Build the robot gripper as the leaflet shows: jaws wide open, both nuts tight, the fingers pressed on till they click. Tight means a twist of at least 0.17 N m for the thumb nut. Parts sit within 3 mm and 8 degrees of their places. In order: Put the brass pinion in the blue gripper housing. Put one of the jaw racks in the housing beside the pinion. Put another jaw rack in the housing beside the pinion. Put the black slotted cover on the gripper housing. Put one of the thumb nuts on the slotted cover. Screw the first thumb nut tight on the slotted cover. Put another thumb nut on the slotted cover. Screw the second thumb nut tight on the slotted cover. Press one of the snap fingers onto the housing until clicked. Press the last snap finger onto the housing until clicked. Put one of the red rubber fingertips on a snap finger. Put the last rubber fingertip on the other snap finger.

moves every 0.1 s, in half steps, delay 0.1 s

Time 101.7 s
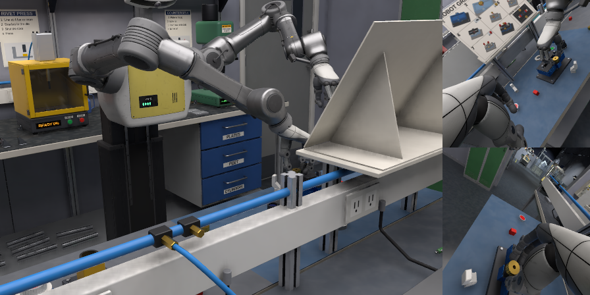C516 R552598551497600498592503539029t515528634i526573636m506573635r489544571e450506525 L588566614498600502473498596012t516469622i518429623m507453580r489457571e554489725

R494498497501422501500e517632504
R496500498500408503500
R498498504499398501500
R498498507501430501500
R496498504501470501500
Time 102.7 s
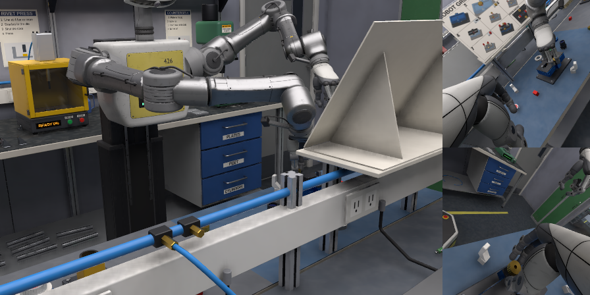C516 R551598552499600497534503594029t515528634i526573636m506573635r489544571e460534532 L588566614498600502473498596012t516469622i518429623m507453580r489457571e554489725

Rt501506500i499493500m500495500
Ri500493500
Rt501505500m500495500
Rt500500499i500498499m500495500
R496500501m500495500
Rt501507498i499493498m500498499
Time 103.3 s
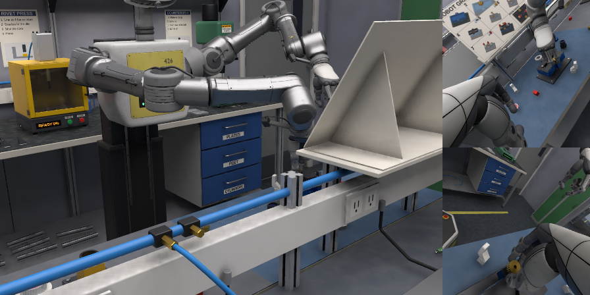C516 R551598552499600497534503594019t515532635i526568636m506568636r489544571e461534532 L588566614498600502473498596012t516469622i518429623m507453580r489457571e554489725

R496498498500508500500t501513497i499491498m500497498r500500497
R497498497499548501500t502517496i498490498m500496497e463486466
R496498498497588500500t501512497i498492498m500497498r500500497e433464439
R493496501500596497500t501512497i498490497m500497498r500500497e435438443
R493498501502582496500t501513496i498488496m500496498r500500497e459422470
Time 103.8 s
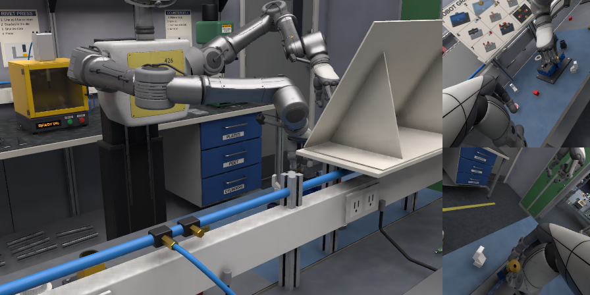C516 R552598552496600496561506579017t516534634i527568637m507566635r489544568e453531525 L588566614498600502473498596012t516469622i518429623m507453580r489457571e555489725

R496498501500576497500t501514496m500495498r500500497e482412492
R496498501500570497500t501514496r500501497e498410510
R494498503501564499500t501514496r500501497e506430516
R494498503501560499500t501515496r500501497
R494498503501562499500t501514496r500501497
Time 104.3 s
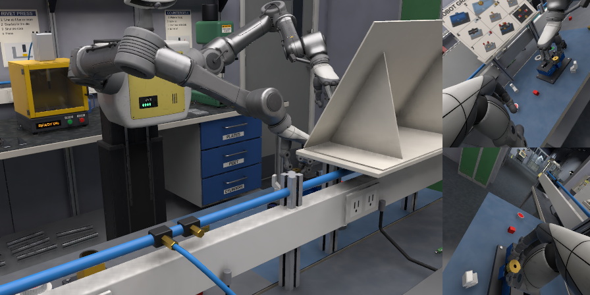C516 R552598551496600499597504524016t516534634i527567636m507566634r489544564e449510523 L588566614498600502473498596012t516469622i518429623m507453580r489457571e554489725

R494498503500580497500t501514496
R496498504499602499500t501514496r500501499e521548508
R497498503499614499500t501514496i497488496r500501499e547532530
R498498504499618499500t501514496e567518550
R497498503500620500500t501514496e578514564
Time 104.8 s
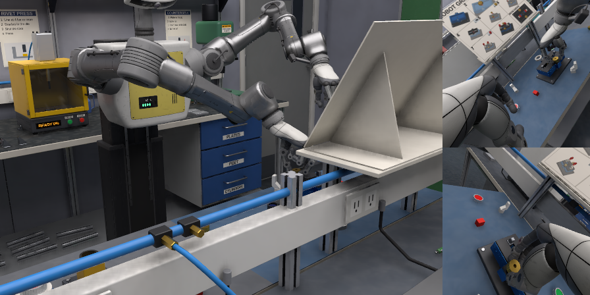C516 R552598550497600503587504450016t516535634i528568636m507566635r489546561e451517524 L588566614498600502473498596012t516469622i518429623m507453580r489457571e554489725

R497498503499620501500t501514496e583520576
R497498503497618503500t501515496e581526586
R497498503497612503500t501515496i497489497m500497499e577530587
R497496503498576504500t502516495e551524565
R496496501500534503500t502516495
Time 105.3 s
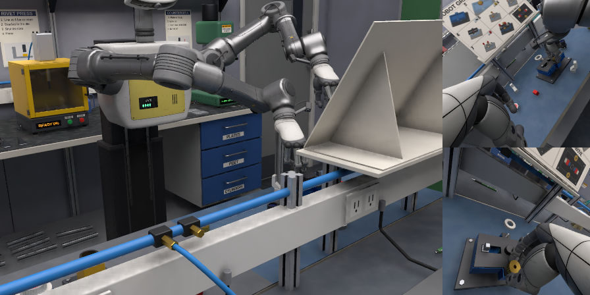C516 R551598549502600504501504400016t516533635i527566636m506565634r489546560e469522541 L588567614498600502473498596012t516469622i518429623m507453580r489457571e554490725

Rt502516495
Rt502515496
R496498501t501512496i498491497m500498499
Rt500505499i499497499m500499500
R496496501t500499500i500501500m500501500
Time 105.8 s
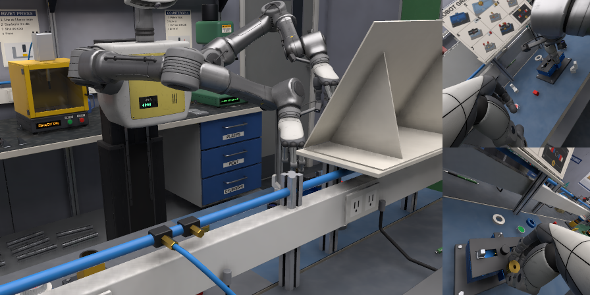C516 R551598549501600504486504401017t516533634i527567636m506565634r489546560e472523545 L588566614498600502473498596012t516469622i518429623m507453580r489457571e554489725

hold
R496498501499494501500t500499500m500501500
R497498500499458501500i500501500m500501500
R497498500500414500500t500498500i500502500m500503500e452478441
R496498498501390499500t499495500i499507499m500507500r500499503e434474425
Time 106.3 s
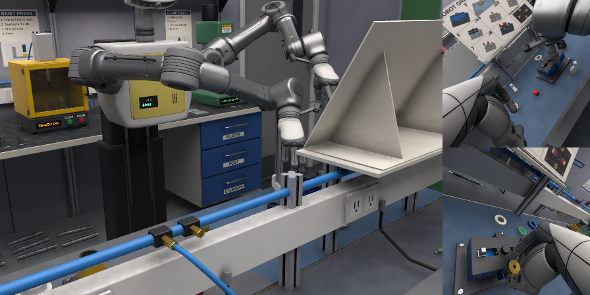C516 R551598549500600503497503400020t515532635i527569636m506567635r489546560e470522543 L588566614498600502473498596012t516469622i518429623m507453580r489457571e554489725

R494498500501382499500i499505499r500499506e424480423
R494500500503380500500t500498499m500504500r500499506e425490430
R497500500503380500500i499500500r500499506e428494439
R497498500503382497500t500501500r500499505e438488453
R497500500504384499500i500499500m501501501r500499504
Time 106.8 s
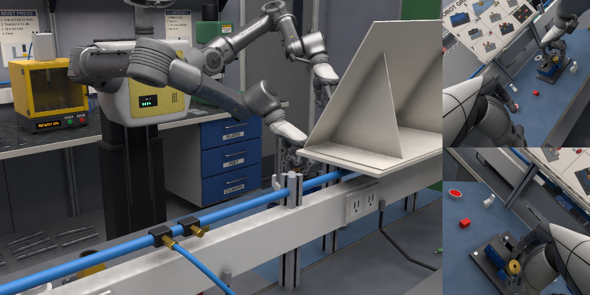C516 R552598550496600501583504445030t515528634i526574636m506572634r489545567e453517525 L588566614498600502473498596012t516469622i518429623m507453580r489457571e555489725

R497498500503406497500r500499503e486458497
R500492500503430497500e511442517
R499494499501444499500e523444528
R500494497501448499500e516486515
R500496500501446499500e496558487
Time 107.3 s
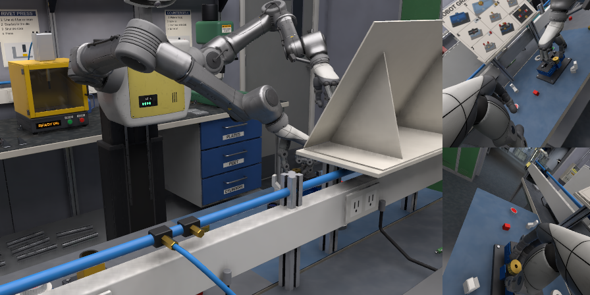C516 R552598551496600499598505519029t515528634i526573636m507574635r489543571e450505525 L588566614498600502473498596012t516469622i518429623m507453580r489457571e555489725

R497498503500436500500e488620473
R494498500501428501500e501642486 Le507512499
R494498497501418501500e528620515
R497500500500402503500e571584557
R498498504501404501500e587548578
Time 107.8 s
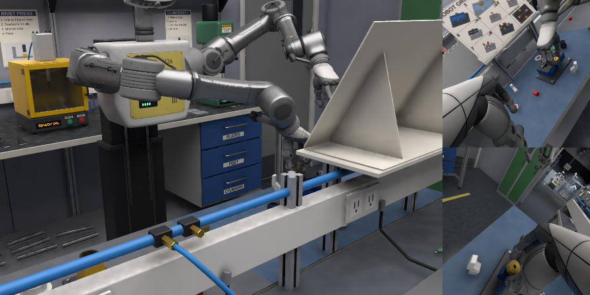C516 R552598551497600497571504570029t515528634i526573636m507573635r489543571e450528522 L588566613498600502473498596012t516469622i518429623m507453580r489457571e554489725

R495498507501442501500
hold
R493498498499498501500
hold
hold
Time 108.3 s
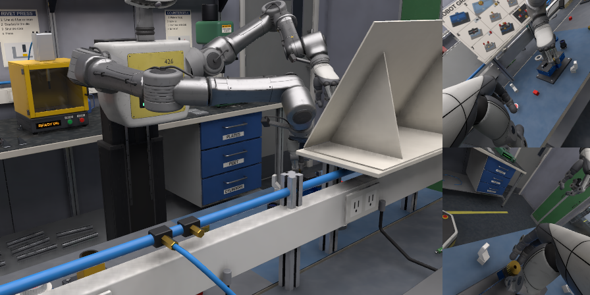C516 R551598552499600497534503594029t515528634i526573636m507573635r489543571e460534531 L588566614498600502473498596012t516469622i518429623m507453580r489457571e554489725

Rt501504500i500497500m500497500
Rt501506500i500494500m500495500
hold
Rt501505500i500494500m500495500
Rt500500499m500495500
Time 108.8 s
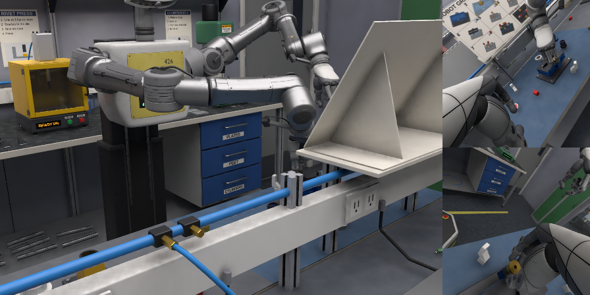C516 R551598552498600497534504594021t515532635i526569636m507569635r489543571e461534532 L588566614498600502473498596012t516469622i518429623m507453580r489457571e554489725

Rt500502499i499498499m499499499
R496500501t501508498i499496499m499498499r500500499
R496500498500508500500t501514497i499494498m499496498r500500497
R497498497500546500500t502516496i499493498m500494498
R497498500497586500500t501515496r500500497e435470440
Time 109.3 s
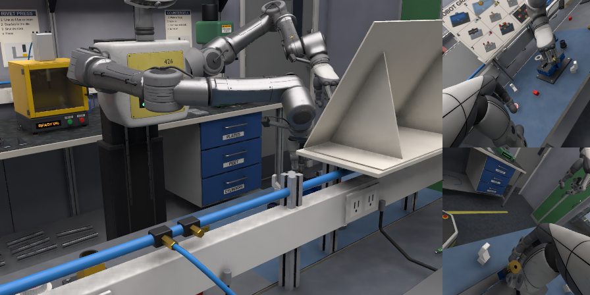C516 R551598552498600497536504593018t516534634i526568636m506568635r489543570e460534531 L588566614498600502473498596012t516469622i518429623m507453580r489457571e554489725

R496498501499596499500t501514496i498491497m500494498r500500497e437436446
R496498501502584496500t501514496i498490497r500500497e460416471
R497498500502576496500t501514496r500500497e481414491
R496498501500570497500t501514495r500501497e494418505
R496496501501564499500t501514496r500501497e505436512
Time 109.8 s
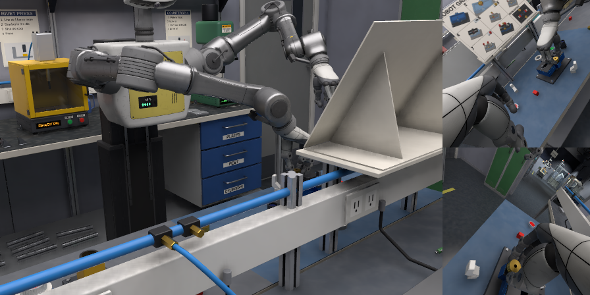C516 R552599551496600498589505546016t516535634i527567636m507567635r489543565e448518521 L588566614498600502473498596012t516469622i518429623m507453580r489457571e554489725

R494498503501562499500t501515496r500501497
R494498503500566500500t501514496
R496500501499584499500t501514495r500501498
R497498503499604499500t500513496m500493497e524546511
R497498503500616497500t500513496r500502499e548532532
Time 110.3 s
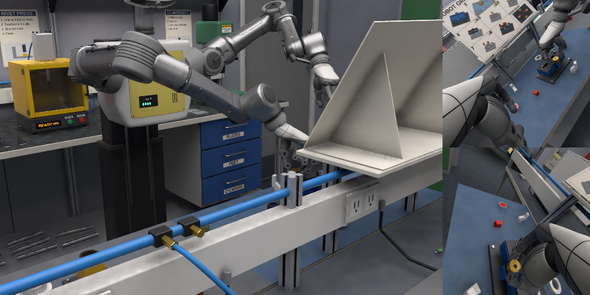C516 R552599551495600501599505486016t516535634i527568636m507567635r489545561e448515521 L588566614498600502473498596012t516469622i518429623m507453580r489457571e554489725

R499498501499620499500t500514496e570520553
R499498501497618500500t500514496e579518566
R499498501499618501500t500515496m500495498e581520577
R497498503499618501500t500515496i498492498e584524586
R497498503498612504500t501515495i498493498e575528588
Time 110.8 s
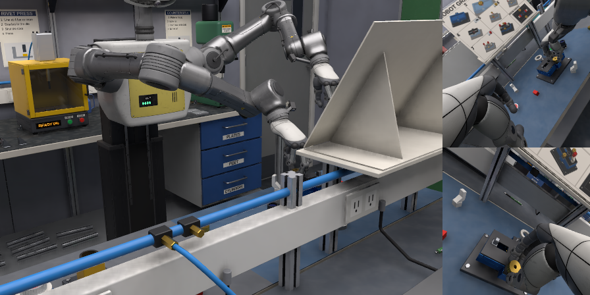C516 R552599550500600504539504408016t516534635i526566635m507566635r489547560e462521533 L588566614498600502473498596012t516469622i518429623m507453580r489457571e554489725

R497498503498572504500t501516495
R494498503498530504500t501516495
R493498501499506501500t500515495
R494498500t500515495
R496498501t500515496
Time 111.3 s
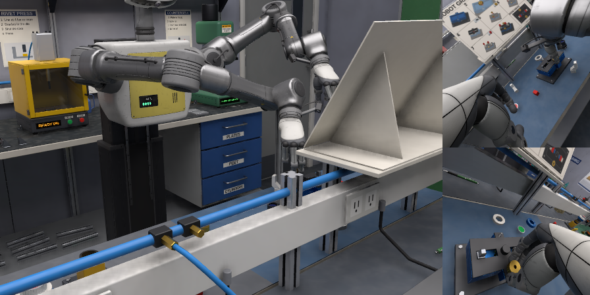C516 R551598549501600503486503401017t516534634i526567636m507567635r489547560e472524545 L588566614498600502473498596012t516469622i518429623m507453580r489457571e555489725

Rt500511497i499494498m500496499
R496496501t500504499i500498499m500499499
Rt500499500i500501500m500501500
hold
R496496498500492500500t500499500i499501500m500501500
R496498498500454500500t500499500m500501500
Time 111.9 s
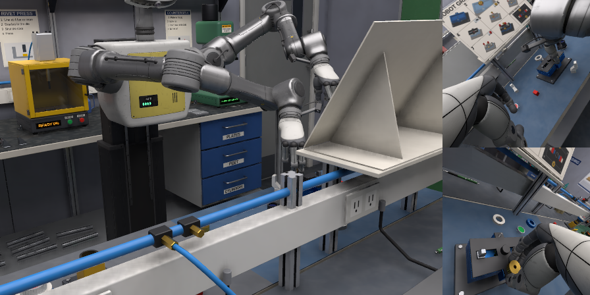C516 R551598549501600503487503401020t516532634i526568636m507568635r489547560e472524545 L588566614498600502473498596012t516469622i518429623m507453580r489457571e554489725

R496498498500412500500t500497500i500503500m500503500
R496498498501388501500t499495500i500505500m500505500r500499503e435476426
R493498498503382500500r500499506e427478426
R494498500501380499500t500498500e422486430
R496500501501380499500t500501500r500499506e425494439
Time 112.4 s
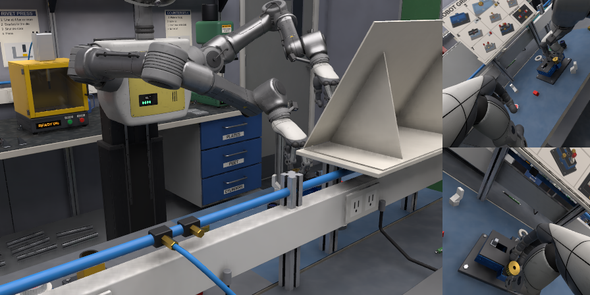C516 R552598549497600502555504417029t515527635i526573636m507573635r489546563e460519531 L588566614498600502473498596012t516469622i518429623m507453580r489457571e555489725

R497498500504380499500r500498505e440486455
R496500498504386499500m500502501r500498504e461472476
R497498497503408497500r500499503e487454498
R499496499503430497500e512442519
R500492500501442499500e522452524
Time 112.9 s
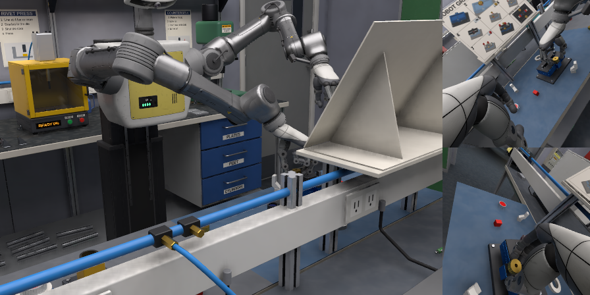C516 R552599551495600499600505500029t515528635i526574636m507574635r489544571e448512522 L588566614498600502473498596012t516469622i518429623m507453580r489457571e554489725

R500494500501446499500e512504508
R500496500501442499500e496574484
R496500501501432501500e494630478
R496498498501424501500e509634498
R496498498501412501500e542604532
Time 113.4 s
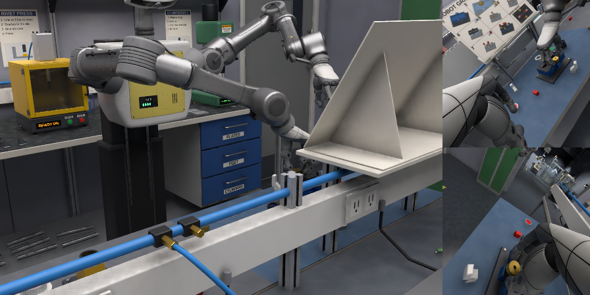C516 R552598552497600498586504551029t515528635i526574636m507574635r489544571e448519522 L588566614498600502473498596012t516469622i518429623m507453580r489457571e554489725

R497500503499398501500e580568567
R497496506501414501500e582534574
R495498507501456501500
R493498501500488503500
R492498497
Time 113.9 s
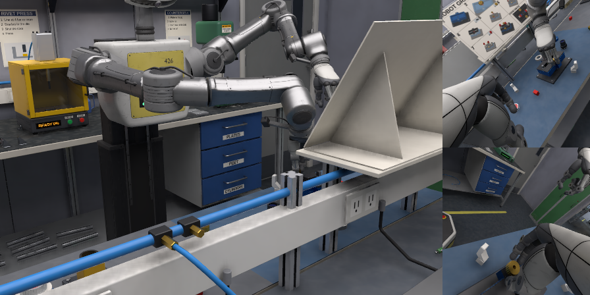C516 R552598552499600498534503594029t515528635i526574636m507574635r489544571e460535532 L589566614498600502473498596012t516469622i518429623m507453580r489457571e554489725

hold
Rt500501500i500498500
Rt501505500i500495500m500496500
R499500501t501506500i500493500m500495500
Ri500493500m500495500
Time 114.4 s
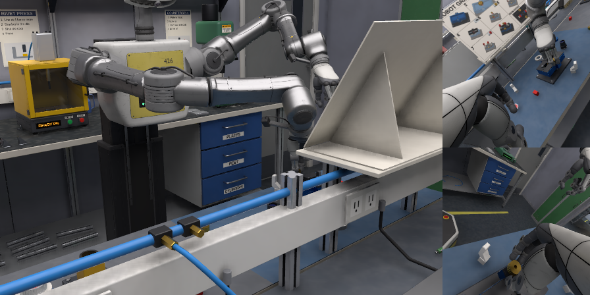C516 R551598552498600497534504594027t515530635i526572636m507573635r489544571e461535532 L588566614498600502473498596012t516469622i518429623m507453580r489457571e554489725

Rt500501500i500493500m500495500
Ri500498499m500495500
Rt500502500i499497499m500499500
Rt501509498i499494498m500498499r500500499
Rt502514497i499491498m500496498r500500497
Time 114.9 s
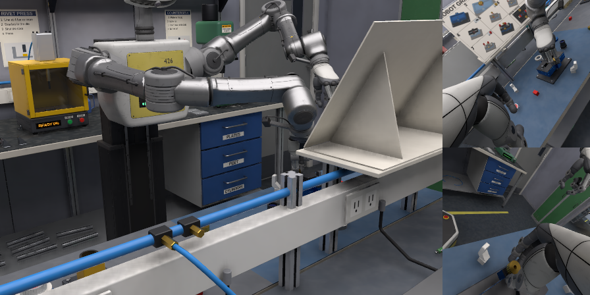C516 R551599552498600497534504594020t515532635i526568636m507567636r489544571e461535532 L588566614498600502473498596012t516469622i518429623m507453580r489457571e554489725

R496498498499530499500t501513497m500496498
R496498498497574500500t501511497r500500497
R494498500499596499500t501511496r500500497e429452437
R494498500500590497500t501512496i497490497m500496498r500500497e449428460
R494498500502580496500t501513496i497489496r500500497e471416480
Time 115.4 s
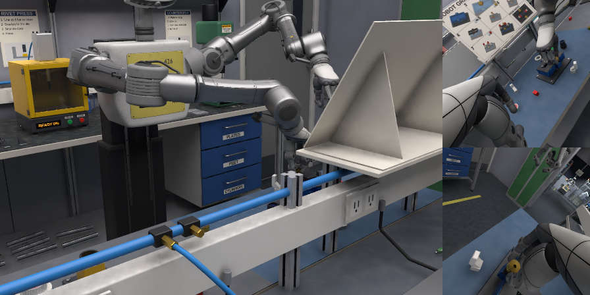C516 R552599551496600496574505567017t516534634i527568637m507567635r489544567e452530524 L588566614498600502473498596012t516469622i518429623m507453580r489457571e554489725

R496498501500574497500t501514496i497488496m500495498r500500497e487416498
R494498503501570499500t501515495r500501497e500428508
R494498503501564499500t501515496r500501497
R494498503500564497500t501515496
R494498503499580499500t501515495r500501498
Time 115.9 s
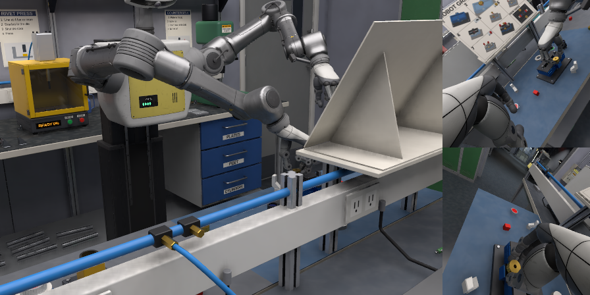C516 R552599551495600500599505511017t516534634i527567636m507566635r489545562e448512522 L588566614498600502473498596012t516469622i518429623m507453580r489457571e554489725

R494498503499602499500t501515495e522546509
R497498503499616499500t501514496r500501499e545534529
R497498503499618499500t501514496r499501499e566522548
R497498503497618500500t501514496e576518563 Le507518502
R497498503497618500500t502515495e584518577
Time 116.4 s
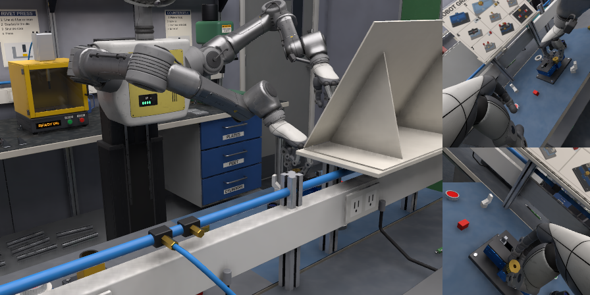C516 R552599550498600504568504427017t516534634i527567636m507566635r489546560e454520525 L588566614498600502473498596012t516469622i518429623m507453580r489457571e555488725

R497498503499618501500t502515496e581524583
R499496501497616503500t502515496m499497499e579528590
R497496503497582503500t502516496
R497496503497536503500
Rt502516495i498490497m500497499
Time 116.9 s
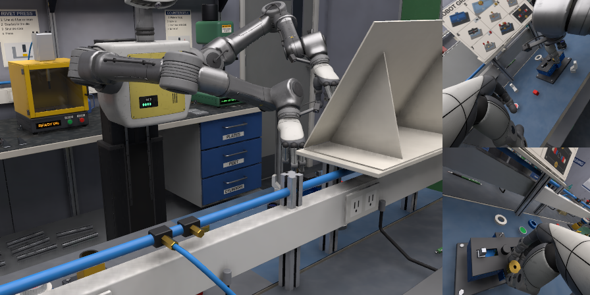C516 R551599549501600504487504401017t516533635i527566636m506565635r488546560e471526543 L588566614498600502473498596012t516469622i518429623m507453580r489457571e554490725

hold
Rt501512497i498492498m500499500
Rt500505499i499496499
R497496500t500499500i500499500m500500499
Ri500500499m500501500
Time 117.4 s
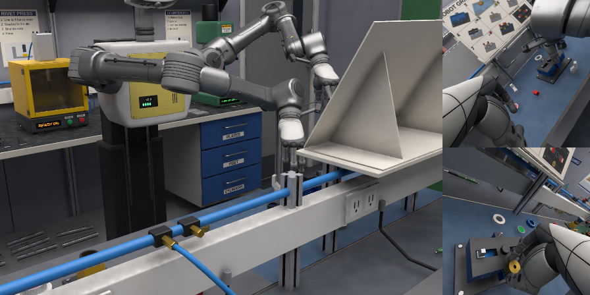C516 R551598549500600503487503401018t515532635i527567636m506566635r488546560e472526544 L588566614498600502473498596012t516469622i518429623m507453580r489457571e554490725

R497498500500498500500t500499500i500501500
R497498500500464500500m500502500
R497498500500418500500t500498500i500503500m500503500e453480443
R494498497500390500500t499495500i499506500m500507500r500499502e433474423
R493498498503382500500t499496499i499506499r500499506e423478421
R494496500503382500500t500498499i499503499m500503500e425484430
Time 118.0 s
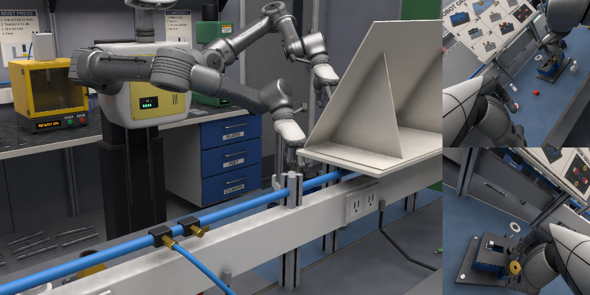C516 R552599549498600502533503406025t515529635i527571636m506570635r488546560e464522535 L588566614498600502473498596012t516469622i518429623m507453580r489457571e554490725

R496500501503382500500r501499506e428492439
R497498500503382497500t500501500m501500500r501499505e436488450
R497500500504382499500r501498505
R497500500504400499500m501503501r500499503e479458492
R499494499503424497500m500501501e505442514
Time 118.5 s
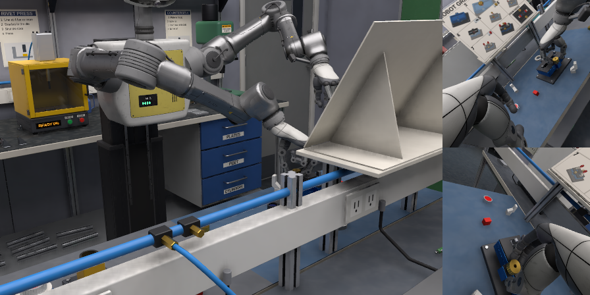C516 R552599551495600500598505482029t515528634i526573635m507572635r489544570e448517521 L588566614498600502473498596012t516469622i518429623m507453580r489457571e555489725

R497494500503440497500e519446524
R499492499501446499500e516484515
R500496500500442500500e503558492
R497500503501432501500e495622480
R497496500501424501500e506640495
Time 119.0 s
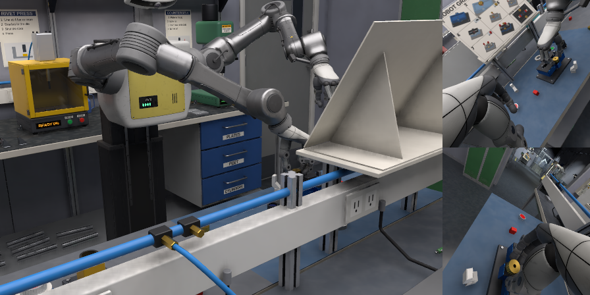C516 R552598551496600498592504539030t515528634i526573635m507574636r489543571e449512523 L588566614498600502473498596012t516469622i518429623m507453580r489457571e554490725

R496498498501414501500e538616527
R497500500501400501500e575576564
R497498506501412501500
R495496507501452501500
hold
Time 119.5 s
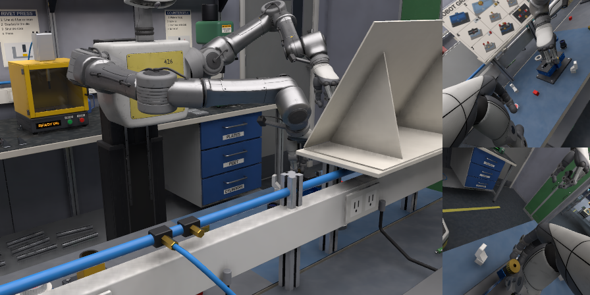C516 R551598552499600497540503592029t515528634i526574635m507573636r489543571e458535530 L588566614498600502473498596012t516469622i518429623m507453580r489457571e554489725

R494498497499498501500
R496498498
hold
Rt501503500i500497500m500496500
Rt501505500i500496500m500494500
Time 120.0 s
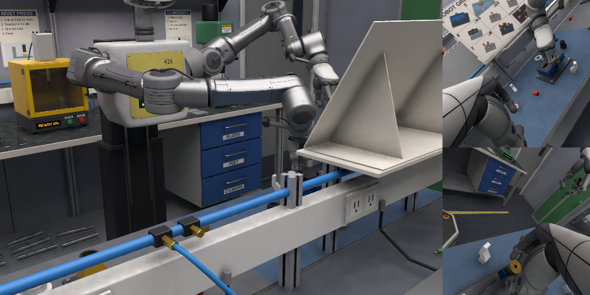C516 R551598552498600497534504594029t515528634i526574635m507573636r489543571e461536532 L588566614498600502473498596012t516469622i518429623m507453580r489457571e554489725

R496500501i500496500
Rt501504500i500495500m500494499
Rt501504500i500496500m500499499
Rt500499500i500495500
Rt500503499i499499499m500497499
